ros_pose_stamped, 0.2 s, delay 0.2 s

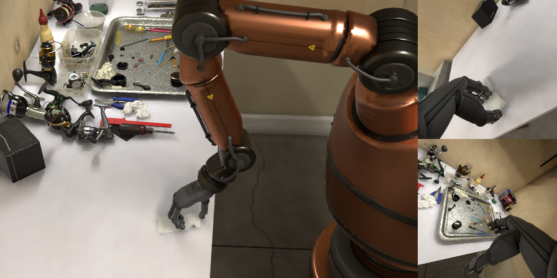R 590 65 223, 0 0 -100, 100 0 0, 81, tips 13 -10 103, 18 89 104, 3 90 105, -11 90 102. L 279 417 15, -3 -6 -100, -54 -84 7, 32, tips 13 -17 104, 17 -61 105, 4 -62 105, -11 -62 102. Camera -431 1002 1038, 56 -50 -66, -67 -74 0
right_pose: {position: {x: 0.5904, y: 0.0650, z: 0.2233}, orientation: {x: -0.707, y: -0.707, z: 0.000, w: 0.000}}
right_gripper: {position: 0.0806}
right_thumb: {thumb_x: 0.0125, thumb_y: -0.0103, thumb_z: 0.1033}
right_index: {index_x: 0.0178, index_y: 0.0890, index_z: 0.1043}
right_middle: {middle_x: 0.0033, middle_y: 0.0896, middle_z: 0.1053}
right_ring: {ring_x: -0.0106, ring_y: 0.0899, ring_z: 0.1022}
left_pose: {position: {x: 0.2790, y: 0.4170, z: 0.0145}, orientation: {x: 0.959, y: -0.281, z: -0.008, w: 0.034}}
left_gripper: {position: 0.0322}
left_thumb: {thumb_x: 0.0128, thumb_y: -0.0168, thumb_z: 0.1042}
left_index: {index_x: 0.0173, index_y: -0.0614, index_z: 0.1052}
left_middle: {middle_x: 0.0035, middle_y: -0.0617, middle_z: 0.1051}
left_ring: {ring_x: -0.0106, ring_y: -0.0617, ring_z: 0.1025}

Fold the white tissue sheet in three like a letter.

right_pose: {position: {x: 0.5904, y: 0.0652, z: 0.2233}, orientation: {x: -0.707, y: -0.707, z: 0.000, w: 0.000}}
left_pose: {position: {x: 0.2785, y: 0.4153, z: 0.0160}, orientation: {x: 0.959, y: -0.281, z: -0.008, w: 0.034}}
left_thumb: {thumb_x: 0.0127, thumb_y: -0.0170, thumb_z: 0.1046}
left_index: {index_x: 0.0174, index_y: -0.0616, index_z: 0.1045}
left_middle: {middle_x: 0.0035, middle_y: -0.0619, middle_z: 0.1052}
